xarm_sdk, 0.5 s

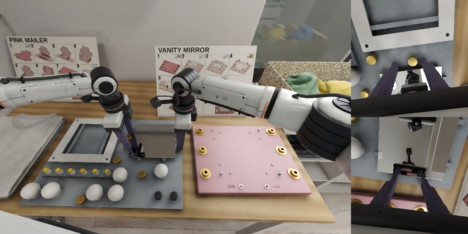R 483 82 27, -1 4 -100, 98 21 0, 60. L 442 277 28, 1 -3 -100, 97 22 0, 60. Base. Camera 148 19 512, 67 16 -73, 23 -97 0
right.set_servo_cartesian([483.4, 81.9, 27.4, -179.9, -2.2, 102.0])
right.set_gripper_position(402)
left.set_servo_cartesian([442.3, 277.4, 27.7, 179.7, 2.0, 102.8])
left.set_gripper_position(396)
base.move(0.0, 0.0, 0.0)

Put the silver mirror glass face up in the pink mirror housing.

right.set_servo_cartesian([482.6, 86.2, 27.5, -180.0, -2.1, 102.5])
left.set_servo_cartesian([443.3, 272.2, 27.8, 179.9, 2.0, 102.7])
